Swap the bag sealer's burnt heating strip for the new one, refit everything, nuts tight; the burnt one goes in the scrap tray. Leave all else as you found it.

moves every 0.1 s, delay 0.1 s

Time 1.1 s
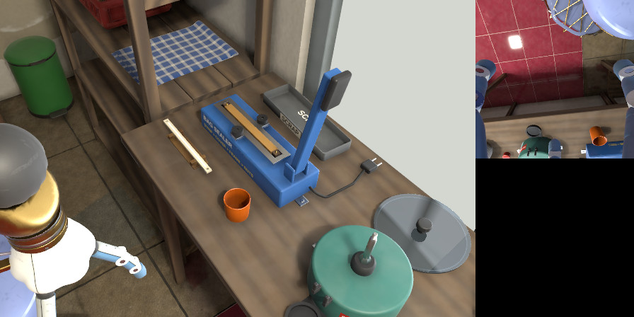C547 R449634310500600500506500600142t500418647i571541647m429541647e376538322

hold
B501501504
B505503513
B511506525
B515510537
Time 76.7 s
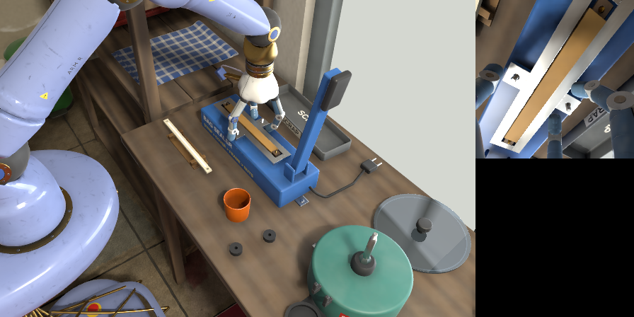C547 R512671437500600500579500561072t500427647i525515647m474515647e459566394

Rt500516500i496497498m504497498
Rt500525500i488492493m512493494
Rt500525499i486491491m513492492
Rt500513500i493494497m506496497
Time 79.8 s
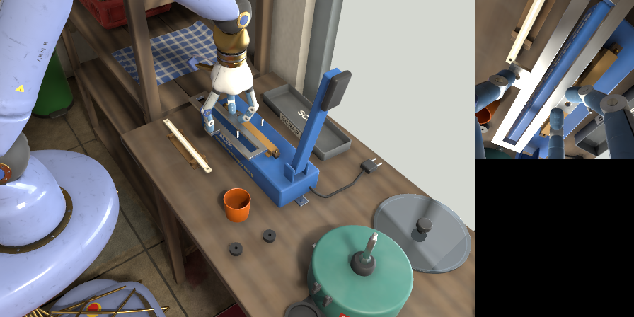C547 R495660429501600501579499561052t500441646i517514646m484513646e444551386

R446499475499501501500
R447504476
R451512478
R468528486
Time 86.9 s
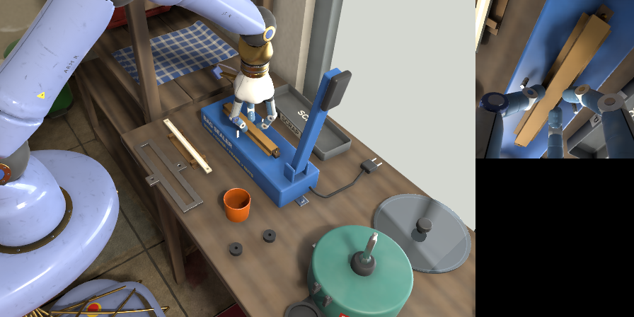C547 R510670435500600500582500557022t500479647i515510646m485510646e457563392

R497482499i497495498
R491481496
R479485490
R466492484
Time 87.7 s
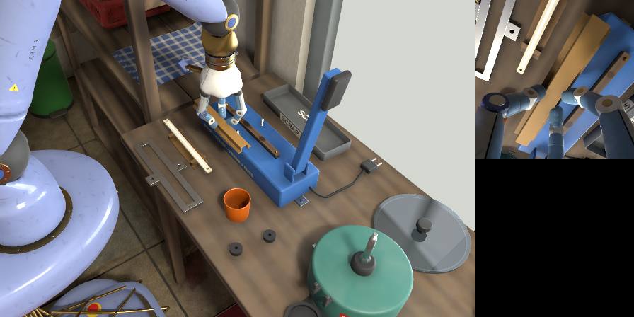C547 R490660426500600501582499557021t500479647i513510646m486510646e440549384

R445501476
R448507477499500501500m502494498
R463524484
R480540491
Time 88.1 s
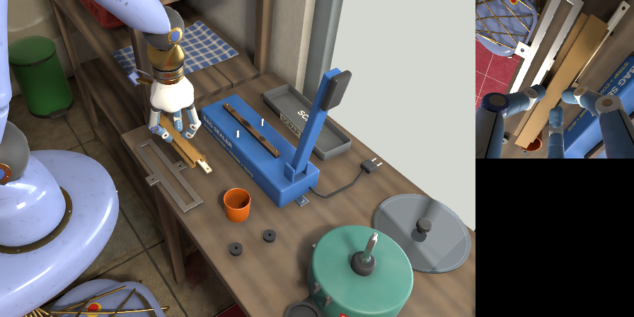C547 R466662416501600501582499557021t500479647i514510646m487510646e424541376

R492542497
R497536499
R499525500
R500517500
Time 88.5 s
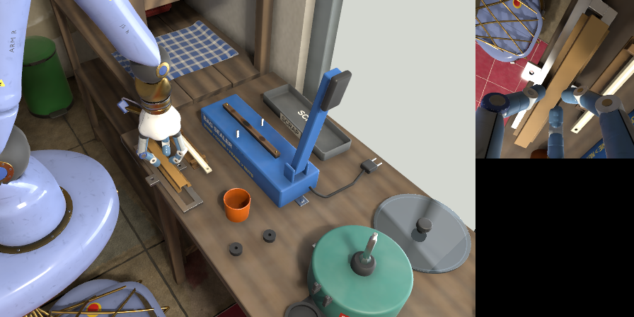C547 R461679414499600500582501557021t500479647i514510646m486510646e434546384

R500510500
R500505500
R500502500
hold
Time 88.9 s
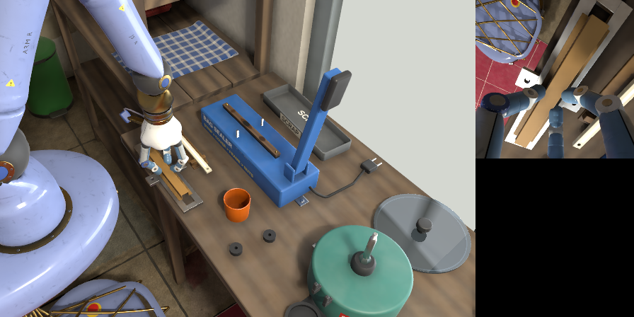C547 R461684414500600500582500557021t500479647i514510646m486510646e438549387

R500500500
Ri499494499m502494499
Rt500506498i499496499m501496499
R500499500t500502499i500499499m501498499
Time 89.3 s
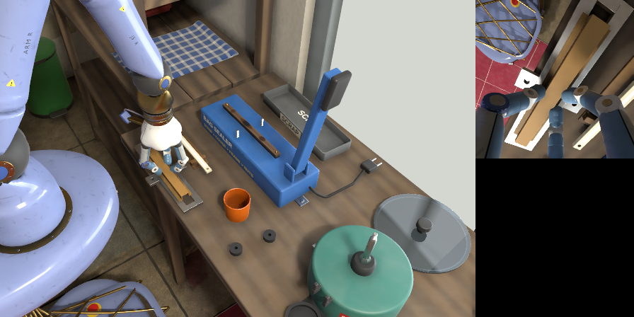C547 R461685414500600500582500557021t500479647i514510646m486510646e438549387

R500498500t500499500i500501500m500500499
Rt500499500i501501500m499501500
Rt500499500i502501500m498501500
Rt500498500i503501500m497501500
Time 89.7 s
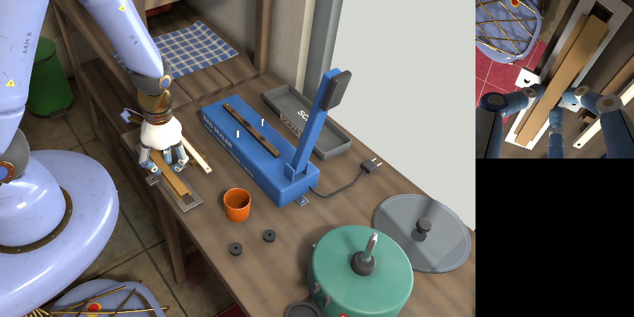C547 R461684414500600500582500557023t500477648i514511646m486511646e438548387

R500498500t500496499i504502500m496502500
R500490499i504502500
R500480499t500499499i504501500m497501500
R500473500t500502499m497500500
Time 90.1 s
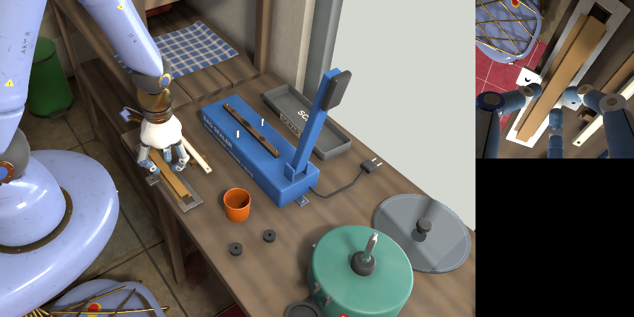C547 R461682414500600500582500557031t500473647i518512646m482512646e436547386

R502468501
R508461504t500502500i501500500
R517458508
R534472517
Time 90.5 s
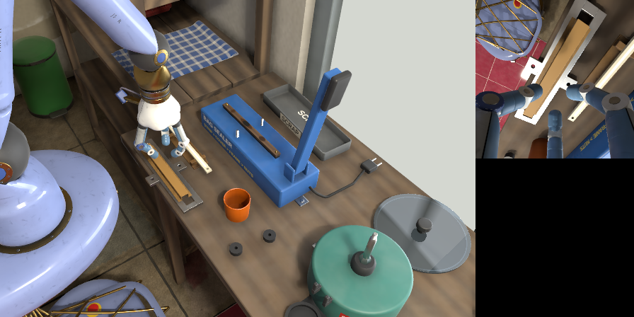C547 R462668414500600500582500557033t500475646i520513646m479512646e426542378

R550490525
R558499528
R557500528e542522516
R554501527
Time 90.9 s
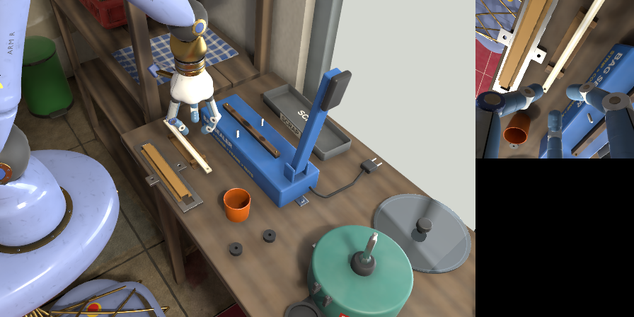C547 R481660424499600500582501557033t500476647i521513646m479512646e435546382

R551502525501500499500
R543502521
R534503516
R523508511
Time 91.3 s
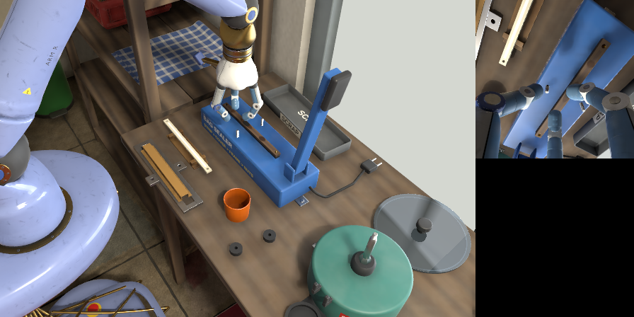C547 R502660434499600500582501557033t500476647i521513646m479512646e450556388

R514513507
R506509503
hold
hold
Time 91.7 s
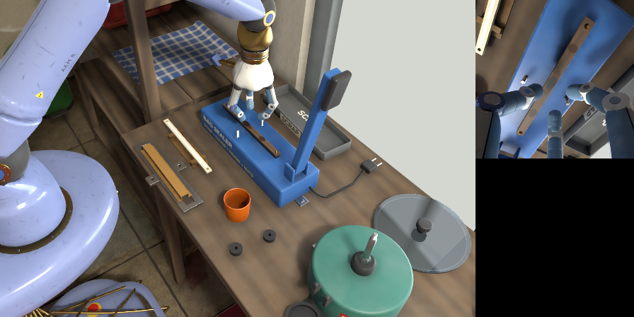C547 R509664438499600500582501557033t500476647i521513646m479512646e456562392

R501507496
R502514492
R502515494
R501514497
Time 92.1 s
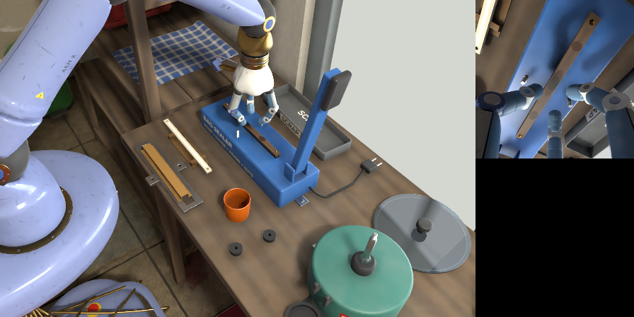C547 R510667436500600500582500557033t500476647i521513646m479512646e457563391

R500511499
R500507500
hold
R500501500
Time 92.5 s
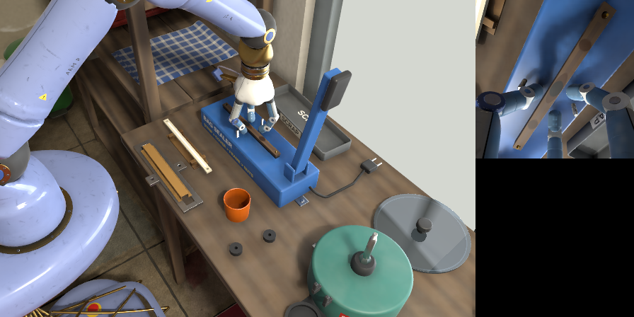C547 R510672435500600500582500557033t500476647i521513646m479512646e458564392

hold
hold
Rt500503500i499498500m501499500
Rt500505500i497497500m503498500
Rt500505500
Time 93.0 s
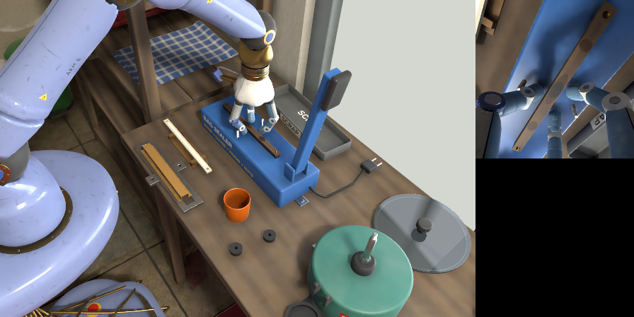C547 R510672435500600500582500557031t500477647i520512646m480512646e458565392

Rt500505500i496498500m503498500
Rt500505500i496498500m503498500
Rt500500499i496498500m503498500
Rt500499499i496498500m504498500
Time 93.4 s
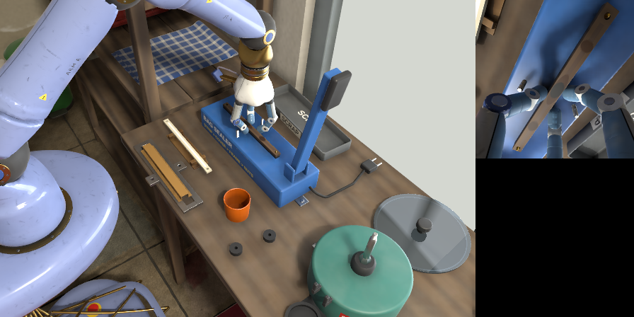C547 R510672435500600500582500557022t500481647i516509646m483510646e458565392

Ri496498500m504498500
Ri496497500m504498500
Ri496497500m504497500
Ri495497500m504497500
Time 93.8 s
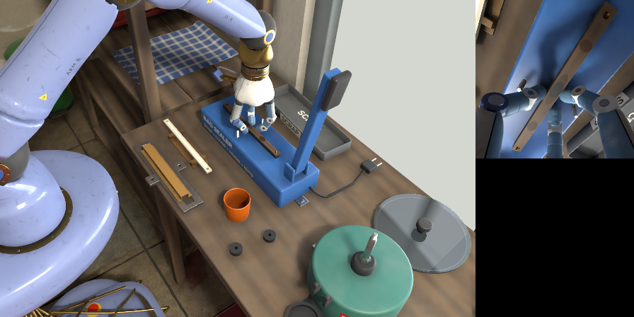C547 R510672435500600500582500557018t500479647i512508647m487508647e458565392

Ri499499500m504497500
Rt500503499i497498498m502498498
Rt500505498i496497497m503498497
Rt500506498i495496497
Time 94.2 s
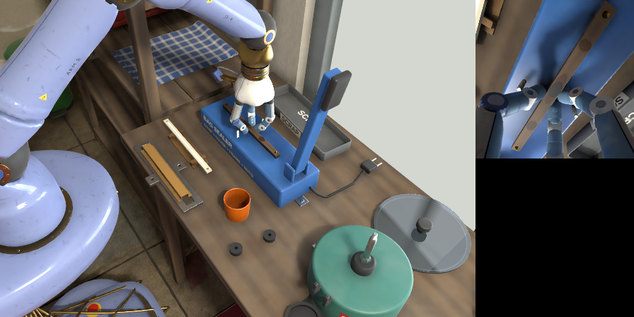C547 R510672435500600500582500557014t500479647i510506647m490506646e458565392

R499497500i497496498m502497499
R500493500
R500491500i499496499
R500489499
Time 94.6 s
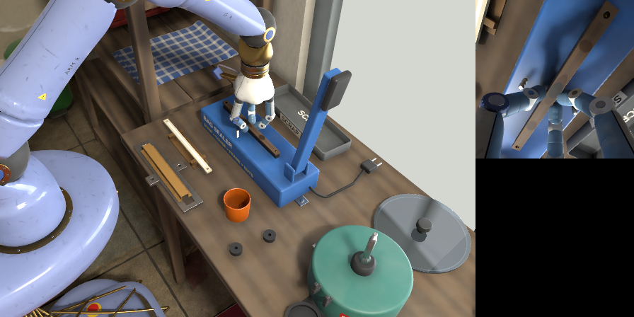C547 R510671435500600500582500557012t500480647i508506646m491506646e458564392

R500487499
R501486499
R501486499
R502485500
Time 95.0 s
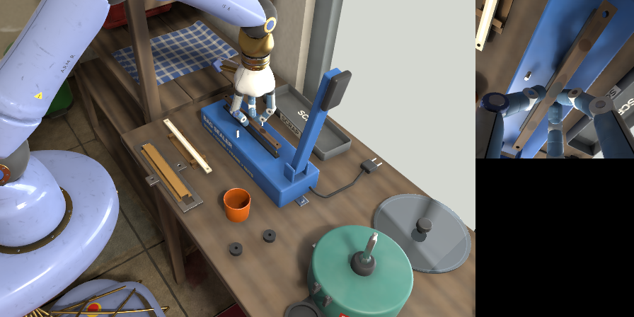C547 R510665435500600500582500557012t500480647i509506646m491506646e456562391

R505485503
R511486507501501500500
R518492512502501499500i499496499m500496499
R525497516503501498500
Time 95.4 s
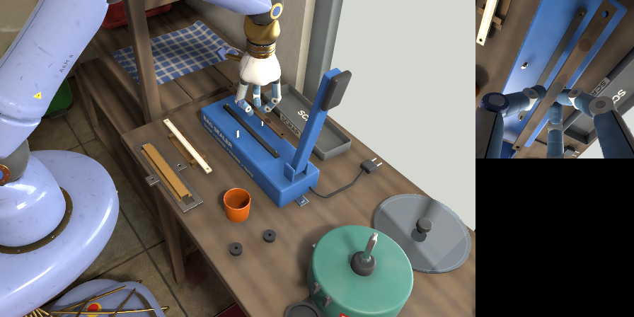C547 R514659437500600501583499556012t500480647i509506646m491506646e456561390

R533500521503501498500
R539501525504502498500
R545501528504502497500
R547502528505502497500
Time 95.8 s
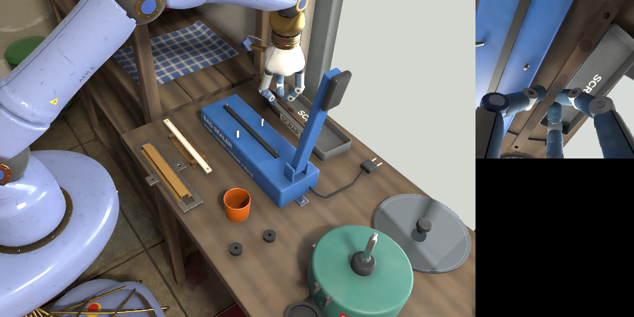C547 R529658447503600506584495554012t500480647i509506646m491506646e464572395

R541509525505502497500
R535516521504502497500
R525526515504502496500
R511540508504502496500
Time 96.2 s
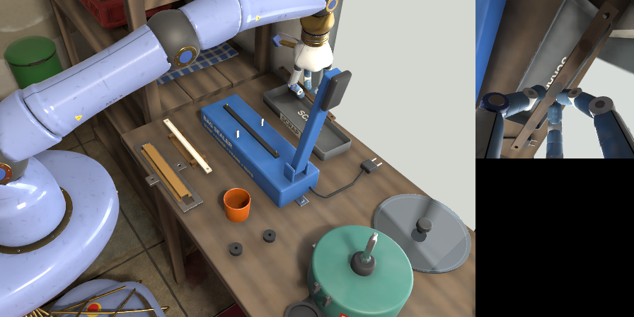C547 R545663458506599511585489552012t500480647i509506646m491506646e474597404

R503542502504501497500
R500536500
R500528500
R500519500
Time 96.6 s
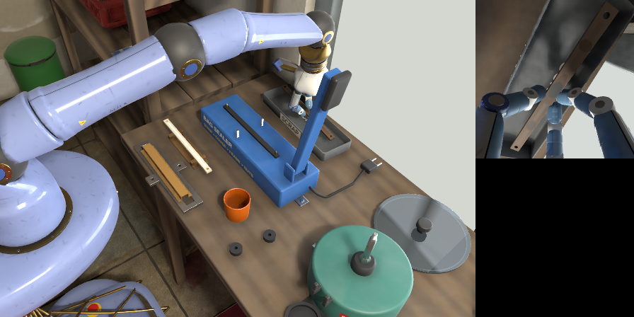C547 R547680459509599515585485551012t500480647i509506646m491506646e475603404

R500512500
R500507500
R500503500
R500501499
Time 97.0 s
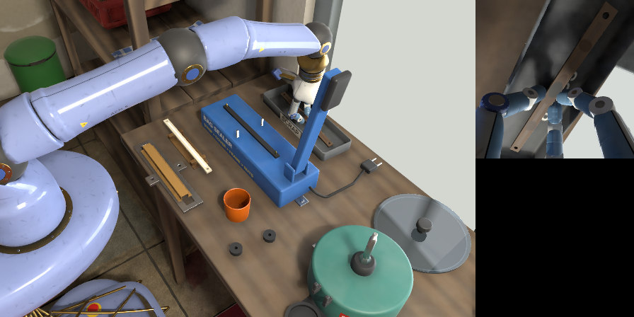C547 R547685459509598515585484551012t500480647i509506646m491506646e476606404

hold
R500500500
hold
hold
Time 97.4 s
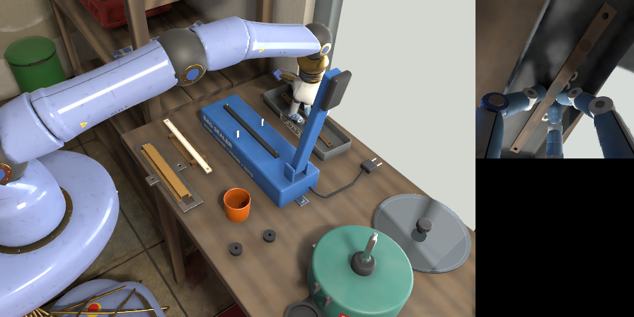C547 R547685459509598515585484551012t500480647i509506646m491506646e476606404

R500499500t500503499i500498499m500499500
R500498500t500499500i499500500m500499500
Ri501501500m499500500
Rt500498500i502501500m498501500
R500499500t500498500i503501500m497501500
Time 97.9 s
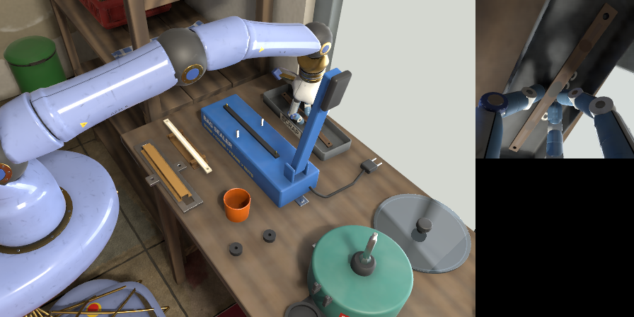C547 R547685459509598515585484551014t500478647i509507646m490506646e476606404

R500497500t500498500i503501500m497502500
R500490500t500495499i510505500m491505500
R500482500t500497499i510505500m491505500
R500474500t500499500
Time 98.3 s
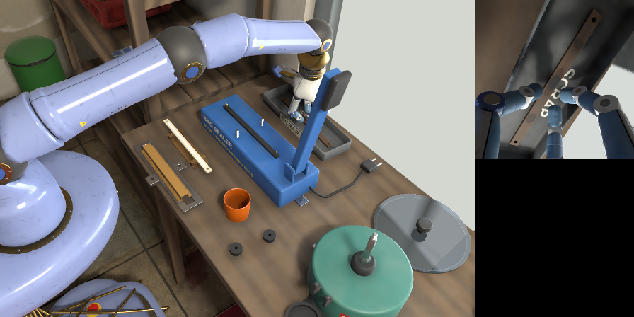C547 R547682459509598515585484551025t500474647i515509646m485509646e476605404

R499469499499500501500t500502500
R496461499498499501500
R489457498498499501500m499501501
R474468496498499501500
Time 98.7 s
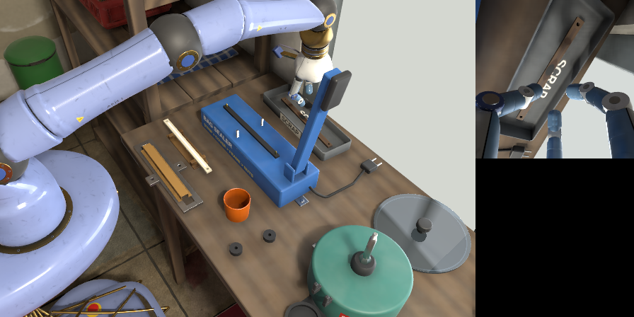C547 R545667459509599514585486551033t500475646i521512646m479512646e474599404

R459486493497499502500
R449494490497499502500
R443497488497499502500
R440499487497499502500
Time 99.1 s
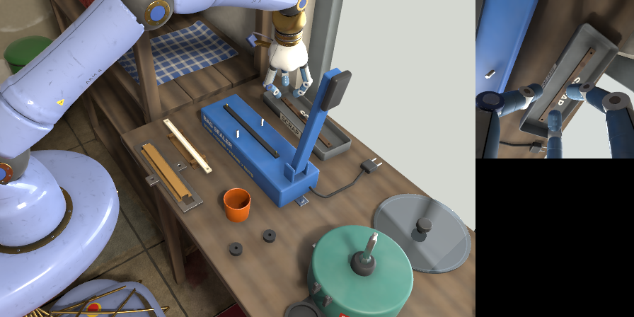C547 R527661455507599511584488552033t500475646i521512646m479513647e465577400

R439499488497499503500e471464487
R439499488497498503500
R440500488497498503500
R439500488497499503500
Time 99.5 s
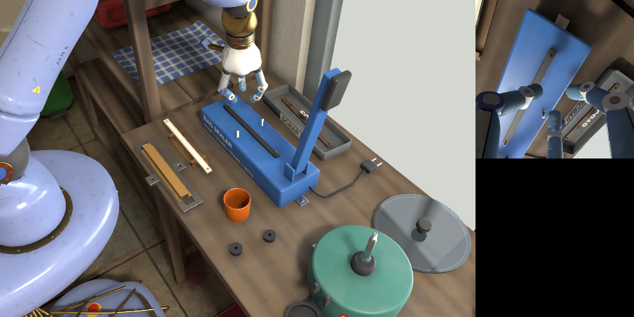C547 R501660449505600507584492554033t500475646i521512646m479513647e451559394

R440499488496499503500
R443502488496499502500
R447508489497499502500
R461515493498499502500
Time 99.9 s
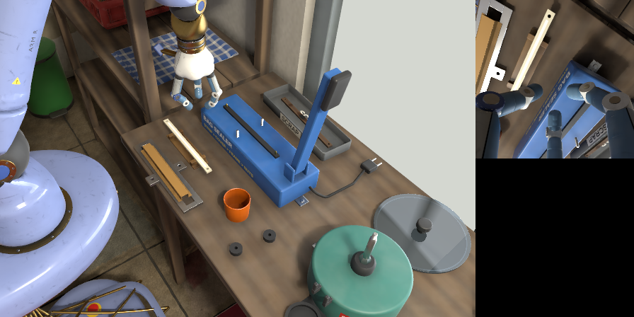C547 R475661444503600503583496556033t500475646i521512646m479513647e437550390

R480524497498499502500
R493528499498499502500
R498525500
R499516500499500501500
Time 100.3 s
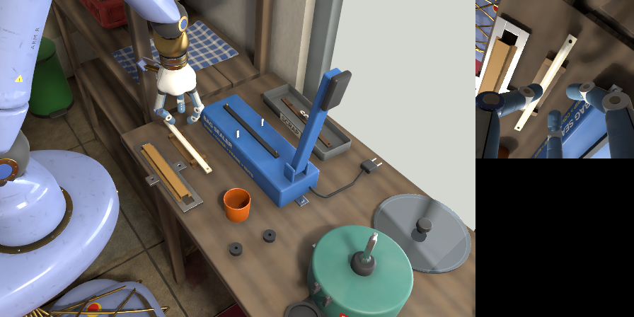C547 R467672442501600501582499557033t500475646i521512646m479513647e436550393

R500507500
hold
R500500499
hold
R502502497
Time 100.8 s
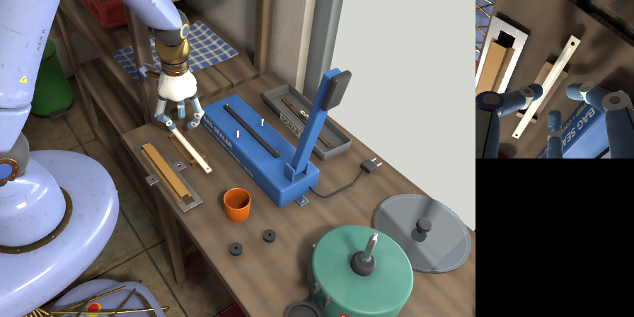C547 R467675442500600500582500557033t500475646i521512646m479513647e438552396

R505506491
R507510486
R508513484
R507515486
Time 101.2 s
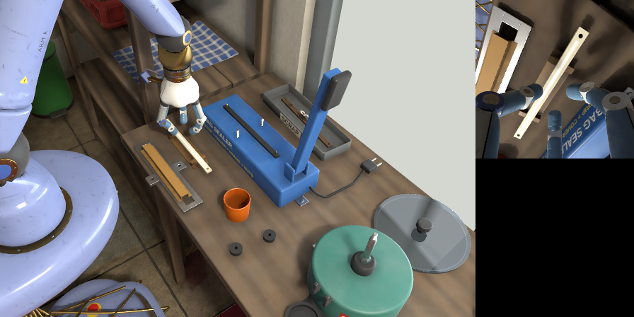C547 R469677439500600500582500557033t500475646i521512646m479513647e440553395

R504515492
R502513497
R501509499
R500505500
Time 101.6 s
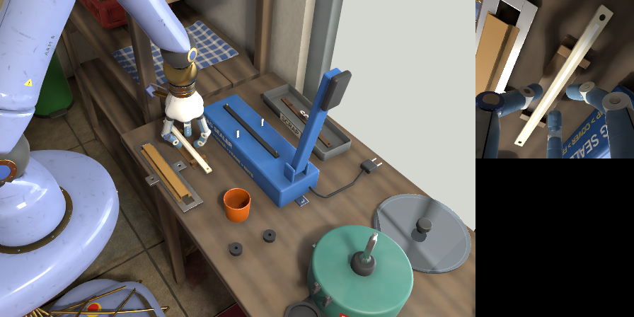C547 R471684435500600500582500557033t500475646i521512646m479513647e444555396

hold
hold
hold
Rt500505500i496498500m505497500
hold
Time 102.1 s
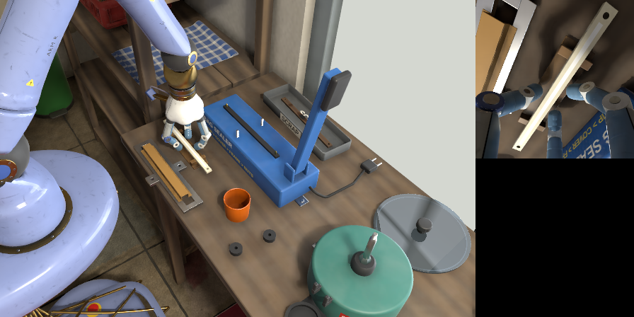C547 R471685435500600500582500557033t500475646i521512646m479513647e444556397

Ri496498500
Rt500505500i496498500m505497499
Ri496498500m505497500
Rt500505500i496498500
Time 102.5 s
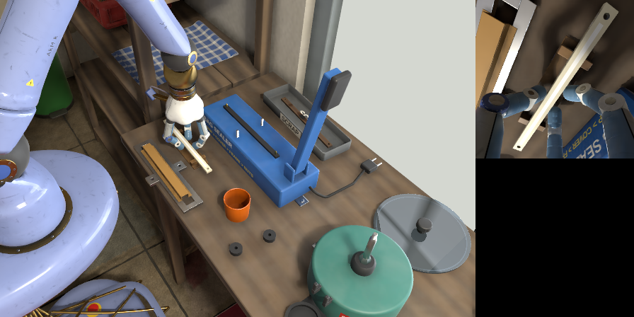C547 R471685435500600500582500557023t500480646i517510646m484510647e444556397

Rt500499500i496497500m499500500
Ri496497500
Ri496496500
Ri495496500
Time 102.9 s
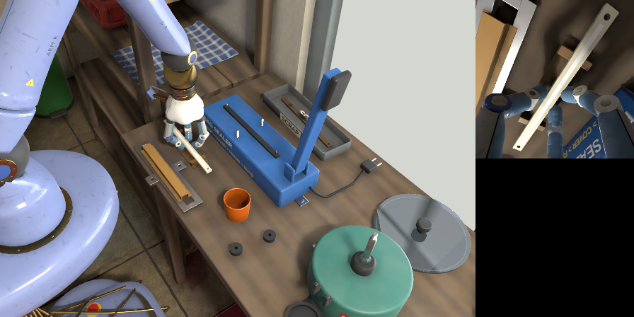C547 R471685435500600500582500557019t500481647i513509647m485509647e444556397

Rt500504498i497498498m504498498
Rt500506498i496497497m506496498
R500498500
R500496500t500506498
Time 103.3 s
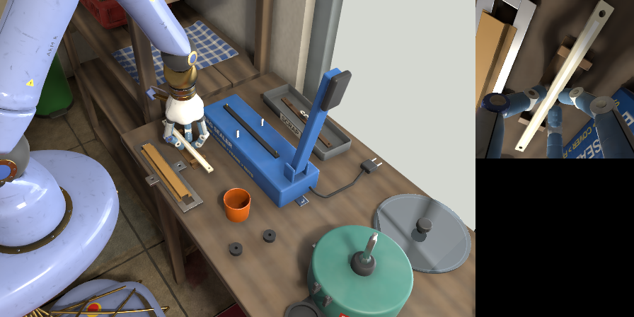C547 R471685435500600500582500557016t500481647i510507647m487508646e444556397

R500491500t500505498i499496498m501498499
R500487500
R500483500
R500478500
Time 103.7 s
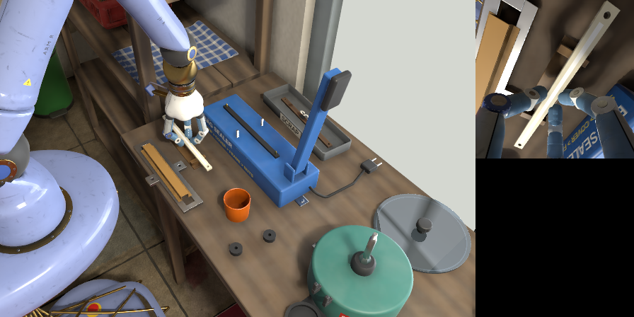C547 R471682435500600500582500557014t500481647i510507646m488508646e443554395

R502472500
R504465500
R517468500i500496499m500497499
R536478501
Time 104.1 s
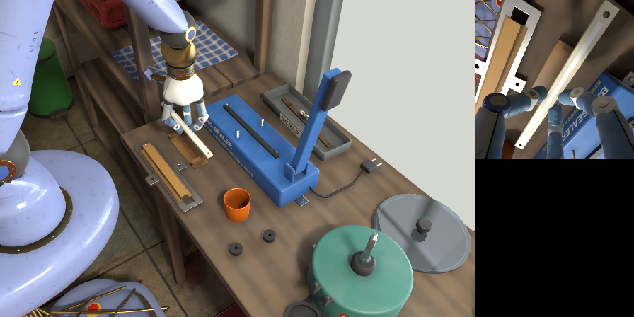C547 R472669435500600500582500557014t500481647i510507646m488508646e437549389

R550489502
R555497502500500500500
R552500501
R545501501
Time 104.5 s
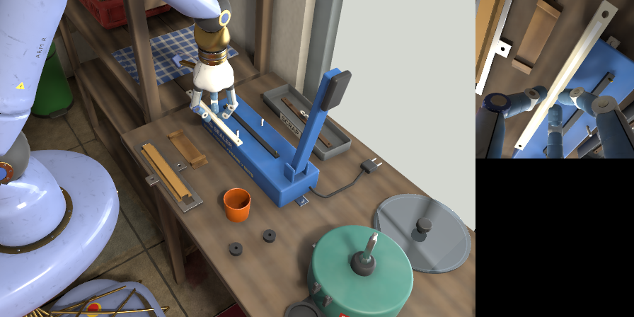C547 R491663435499600500582501557015t500481647i510507646m488508645e445553389

R535501501
R527501500
R518503500
R510506500
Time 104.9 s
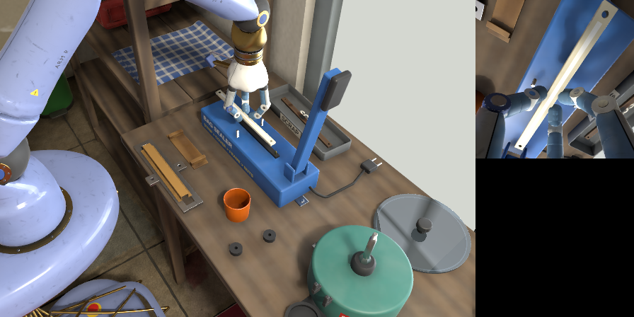C547 R507663436499600500582501557015t500481647i510507646m488508645e454560391

R505506500
hold
hold
hold
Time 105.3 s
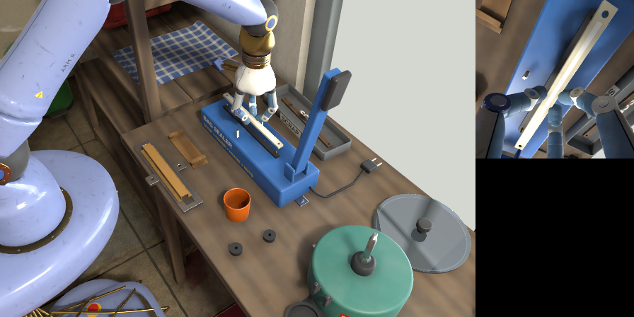C547 R510665436500600500582500557015t500481647i510507646m488508645e456562392

R500504500498501501500
R499508499496502503500
R499509499497502502500
R499507499
